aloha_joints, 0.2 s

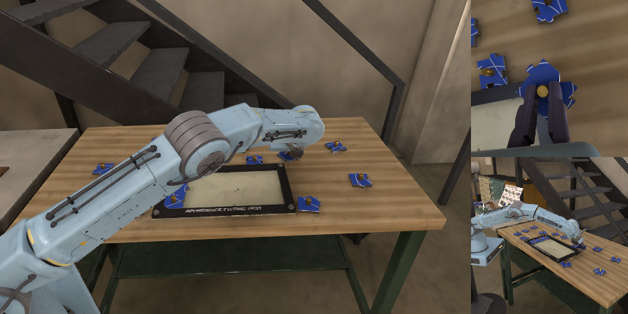R joints 15 62 21 51 4 55 99, 823 8 80, 41 47 -78, 74 -67 -1, 13. Torso joints 522. Base. Camera 178 -485 594, 54 63 -56, 75 -66 -3
[0.260, 1.090, 0.366, 0.889, 0.066, 0.966, 1.725, 0.18, 0.522, 0.000, 0.000, 0.000]

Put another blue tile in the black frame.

[0.311, 1.109, 0.493, 0.890, -0.068, 1.201, 1.384, 0.00, 0.522, 0.000, 0.000, 0.000]
